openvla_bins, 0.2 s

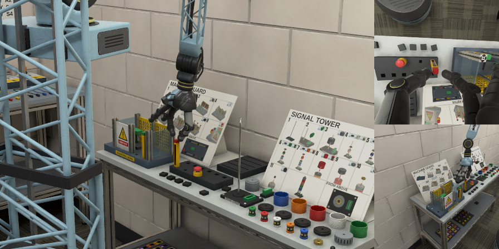R -38 33 2225, -17 93 31, -63 -35 69, 23, tips 0 -24 175, 30 124 157, 0 22 178, -30 124 157. Camera 802, 0 -96 -28

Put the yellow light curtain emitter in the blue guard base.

128 137 130 128 128 128 27 128 131 128 128 128 128 128 125 128 128 128 128
